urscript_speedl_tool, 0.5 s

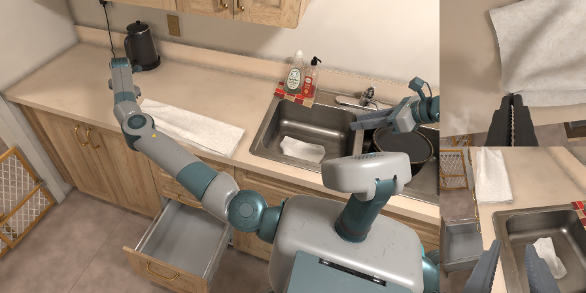R 415 627 716, -57 64 51, 67 0 74, 36. L -427 860 1089, -15 97 21, 86 23 -45, 5. Camera 1834, -1 71 70, 100 2 0

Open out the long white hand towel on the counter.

speedl(in_tool([0.000, 0.000, 0.000, 0.00, 0.00, 0.00]), a=5) # right
rq_move(184) # right
speedl(in_tool([0.001, -0.007, -0.010, 0.02, 0.03, 0.03]), a=5) # left
rq_move(249) # left
